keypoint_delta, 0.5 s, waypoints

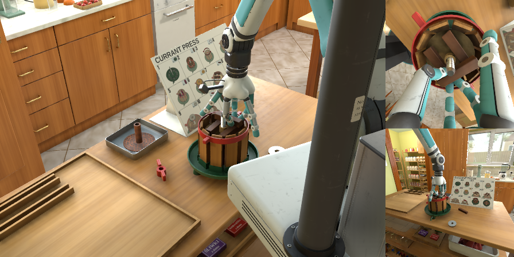R 107 676 1047, -1 100 -1, 61 1 79, 16, tips 0 -19 147, 97 -31 142, 9 12 146, -9 12 146, -90 -29 145. Base. Camera 847, -2 56 83, 100 3 0

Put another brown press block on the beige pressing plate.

R499499499499499498505499505t500499500i501500500m501500500r499500500l500500500 B500500500
